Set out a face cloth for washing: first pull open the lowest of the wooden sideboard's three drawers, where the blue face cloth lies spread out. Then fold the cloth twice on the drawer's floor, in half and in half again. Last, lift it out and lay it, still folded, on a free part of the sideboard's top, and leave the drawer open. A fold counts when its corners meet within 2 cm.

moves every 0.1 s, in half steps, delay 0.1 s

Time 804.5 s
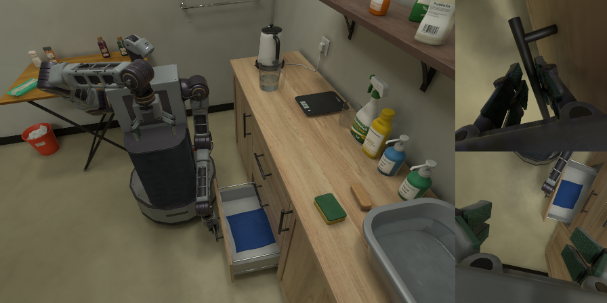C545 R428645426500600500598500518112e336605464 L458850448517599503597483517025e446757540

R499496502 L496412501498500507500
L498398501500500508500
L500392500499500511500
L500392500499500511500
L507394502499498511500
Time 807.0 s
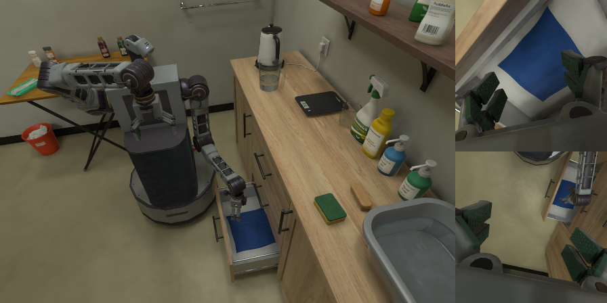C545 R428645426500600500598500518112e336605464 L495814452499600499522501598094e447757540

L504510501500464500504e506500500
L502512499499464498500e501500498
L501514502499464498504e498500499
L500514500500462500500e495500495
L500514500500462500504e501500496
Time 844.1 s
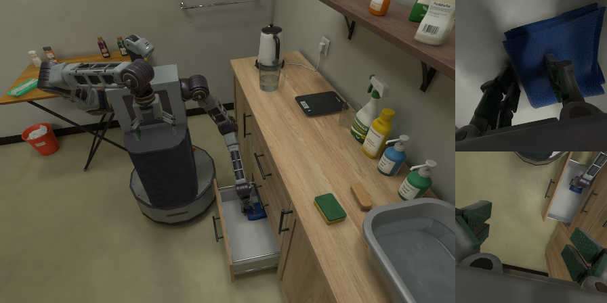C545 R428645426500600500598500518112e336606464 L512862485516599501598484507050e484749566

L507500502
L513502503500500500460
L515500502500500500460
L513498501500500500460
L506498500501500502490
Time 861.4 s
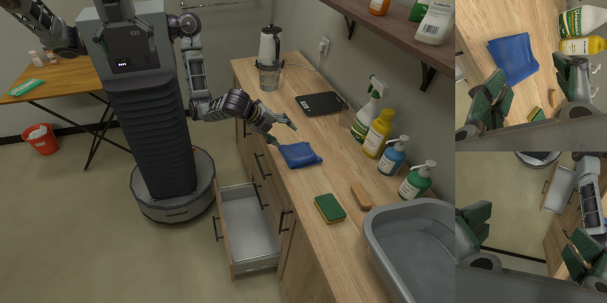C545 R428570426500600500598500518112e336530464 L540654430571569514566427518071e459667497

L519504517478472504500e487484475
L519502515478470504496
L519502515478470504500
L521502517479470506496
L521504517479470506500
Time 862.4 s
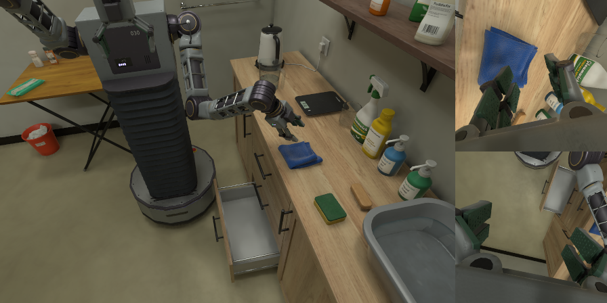C545 R428570426500600500598500518112e336530464 L552658438555581520545451574050e459660488

L524510520479470506500
L529512521478470504495
L529516521478470504500
L529516521478470504496
L529516521478470504500
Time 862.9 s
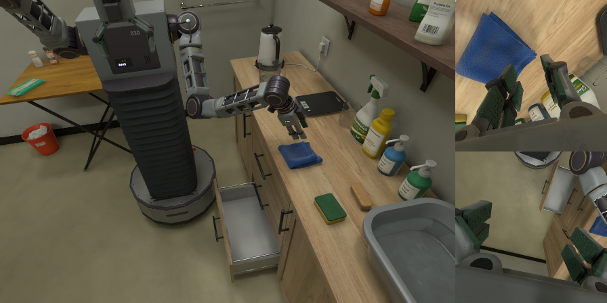C545 R428570426500600500598500518112e336530464 L559662442545587517524469592040e461657485

L529518521478470504496
L529518521478472504500
L529518521478472504497
L524522518481472505500
L519524515483474505500
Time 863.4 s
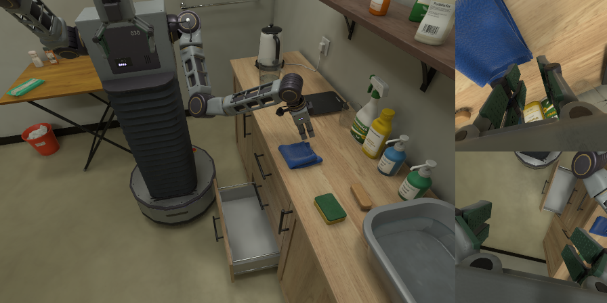C545 R428570426500600500598500518112e336530464 L568668447537592511498489599028e464654484

L509528510486480502500
L501528504490486501500
L497516503
hold
hold
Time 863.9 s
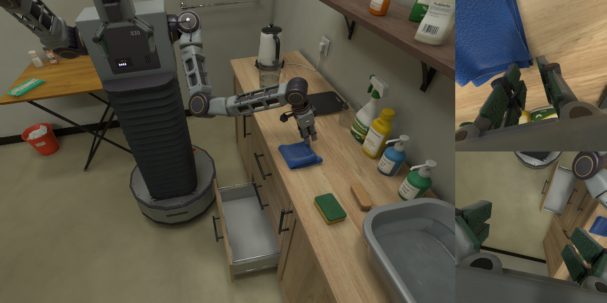C545 R428570426500600500598500518112e336530464 L570676449533594506482500598028e465654483

L498496501
hold
L499500502
L499504502
L499508502
L499508502
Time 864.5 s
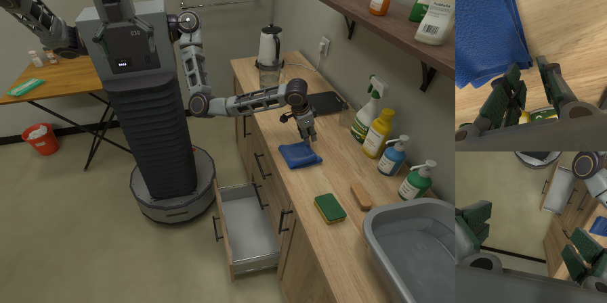C545 R428570426500600500598500518112e336530464 L571677449533594506482500598028e465654484

L499508502
L499508502
L498508501
L496508501
L496508501
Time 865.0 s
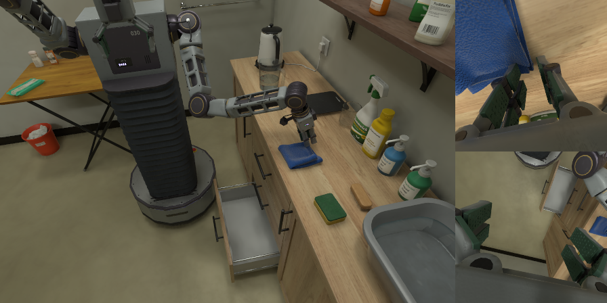C545 R428570426500600500598500518112e336530464 L571680449533594506482500598028e464655485

L499508502
L498494501
hold
hold
L499498502
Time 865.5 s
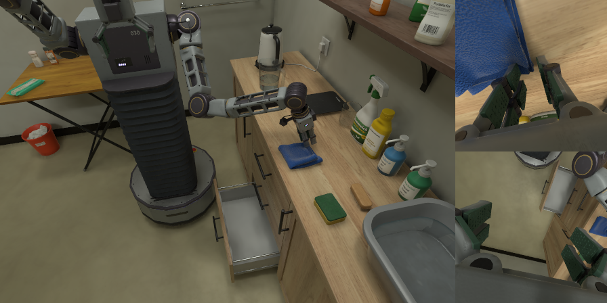C545 R428570426500600500598500518112e336530464 L571680449533594506482500598028e464655485

hold
hold
L499498496
L501500489500498500472
L501498487
L501496489
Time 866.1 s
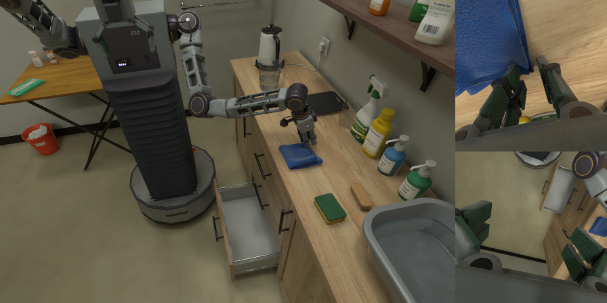C545 R428570426500600500598500518112e336530464 L571681448533594507482500598028e465655484

hold
hold
hold
hold
hold
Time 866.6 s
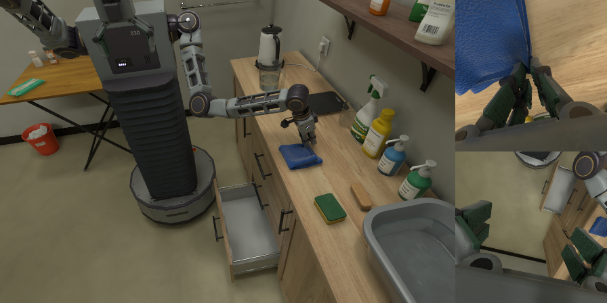C545 R428570426500600500598500518112e336530464 L571681447533594506482500598004e465654484

hold
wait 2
L503488503499502498500
L511482503
L516488504
L516498504498500501519
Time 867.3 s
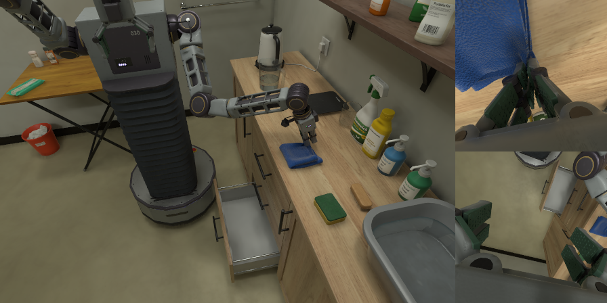C545 R428570426500600500598500518112e336530464 L572679447534594506482500598003e466654484

L509500504
hold
hold
hold
hold
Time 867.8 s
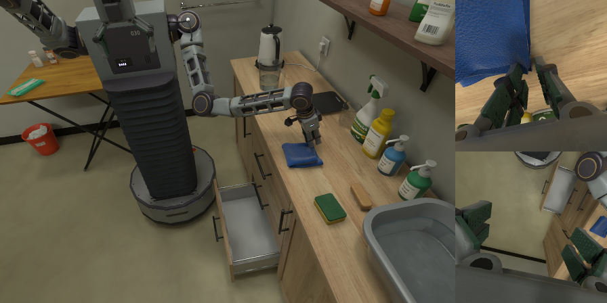C545 R428570426500600500598500518112e336530464 L575680447533594506482500598022e468653484

hold
L496474501
L494450502500500500511
L487442499
L479448498499500502525
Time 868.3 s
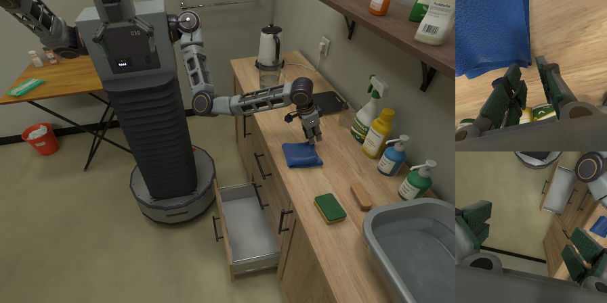C545 R428570426500600500598500518112e336530464 L574673447534594506483500598033e468652483

L470454496499502504500
L465458495499500504528
L461462494500500506500
L459462495500500506528
L459462495500500506500
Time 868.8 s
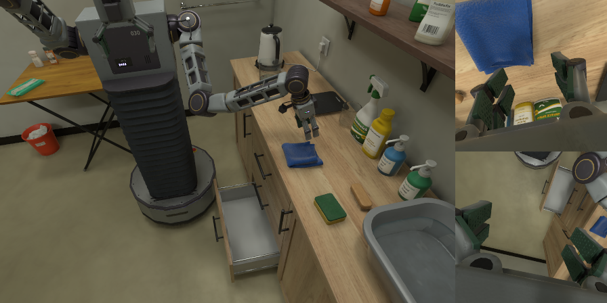C545 R428570426500600500598500518112e336530464 L566663446530595505483501599072e466649479

L461462494500500506523e479476477
L465466495499500504500e471466471
L470472496499500504500e472464473
L481482499e485476483
Le496490493
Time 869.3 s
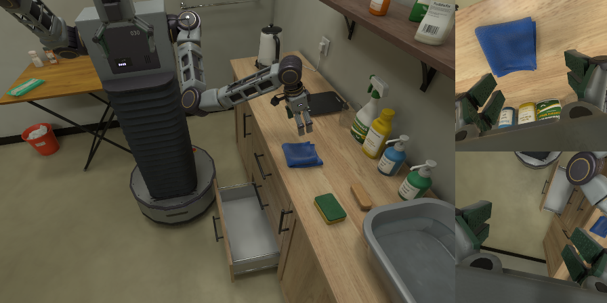C545 R428570426500600500598500518112e336530464 L558655444526597504483501599101e459643474

hold
hold
L518510505501504502482
L536526511501508504462
L547534514499512504500
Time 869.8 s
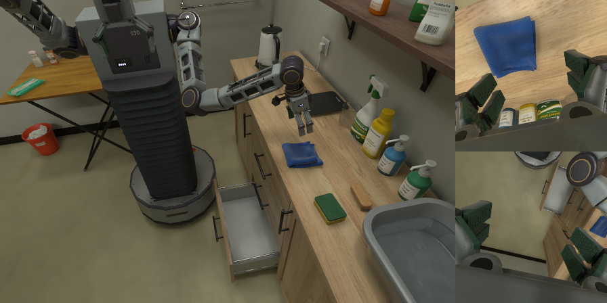C545 R428570426500600500598500518112e336530464 L560657444525597504485500599097e459642473

L547536514499512504460
L547534512499512504471
L545534512499512504477
L541536511499512502500
L532538510499510502500
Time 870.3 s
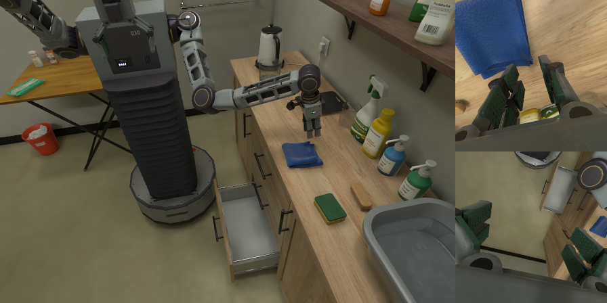C545 R428570426500600500598500518112e336530464 L573667447520598502496499600028e471642476

L519538507
L505534505
L498520501
hold
hold
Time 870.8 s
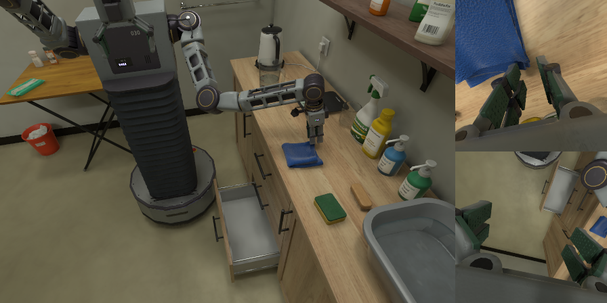C545 R428570426500600500598500518112e336530464 L577676448519598500499500600028e474644478

L499496502
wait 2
L494504502500502500500
L490512501
L492516500
L496510499499500498489
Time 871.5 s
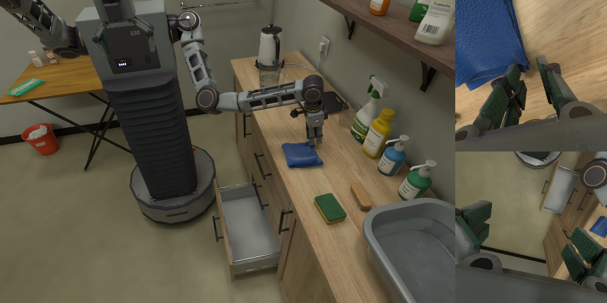C545 R428570426500600500598500518112e336530464 L576678448519598500500500600028e473645479

L497504497
L498498492500500500473
L497496490
L497494490
hold
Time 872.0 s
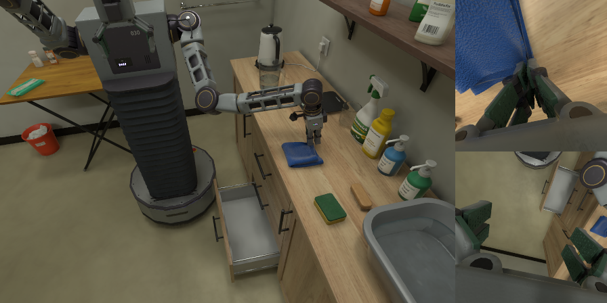C545 R428570426500600500598500518112e336530464 L576680446519598500500500600002e473646479

hold
hold
L502492499498500499500
L505490496
L509494493
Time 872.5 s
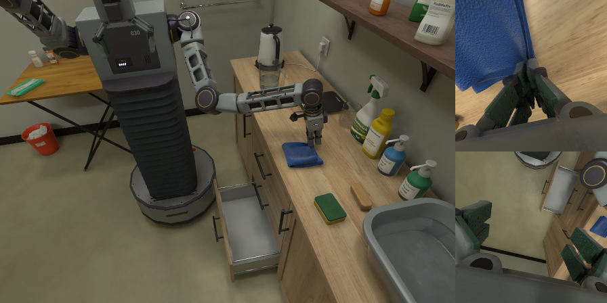C545 R428570426500600500598500518112e336530464 L576680445520598500500500600002e473645479

L507500494500500500516
L504500499
L501498502
hold
hold
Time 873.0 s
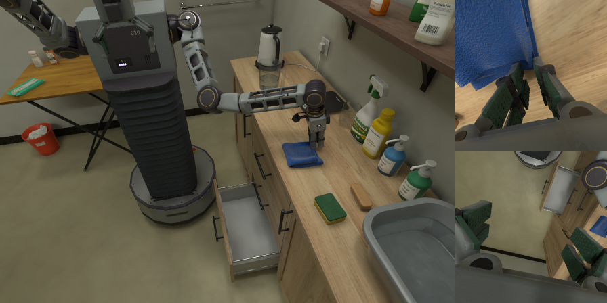C545 R428570426500600500598500518112e336530464 L578680444519598500500500600018e475644479

hold
L496472501
L496448501500500500510
L492442502
L488450501500500500528
L485456498
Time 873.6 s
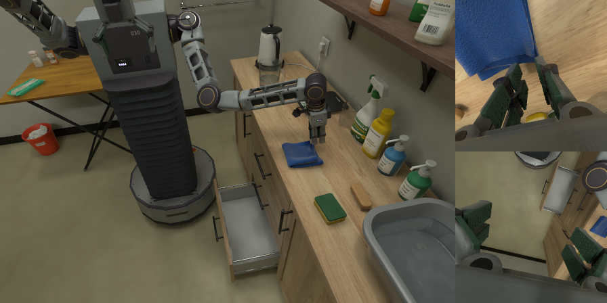C545 R428570426500600500598500518112e336530464 L577672444520598500500500600029e475642477

L482460497500500500529
L479462498
L479462500500500500530
L479462500
L481462497500500500526
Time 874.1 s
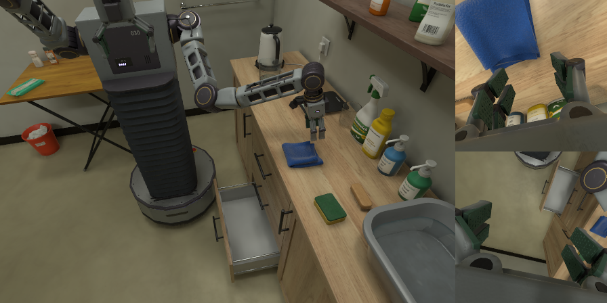C545 R428570426500600500598500518112e336530464 L573663443520598500500500600074e473640475

L481464497
L483468499
L490480501
hold
hold
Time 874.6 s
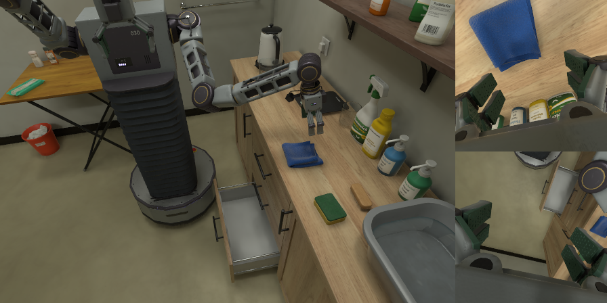C545 R428570426500600500598500518112e336530464 L569655442520598500500500600100e472638473

L496496501
hold
hold
hold
hold
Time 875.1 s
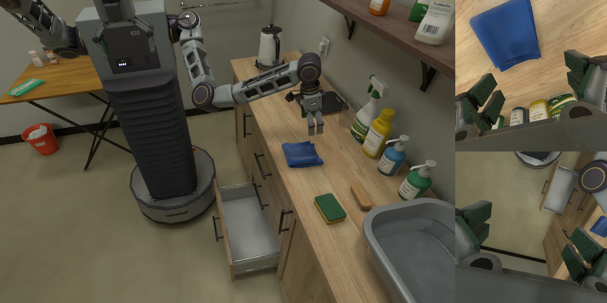C545 R428570426500600500598500518112e336530464 L569655442519598500500500600100e471638473

hold
hold
hold
hold
hold
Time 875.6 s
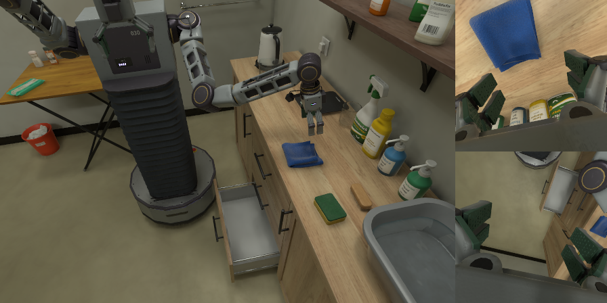C545 R428570426500600500598500518112e336530464 L569655442519598500500500600100e471638473

done
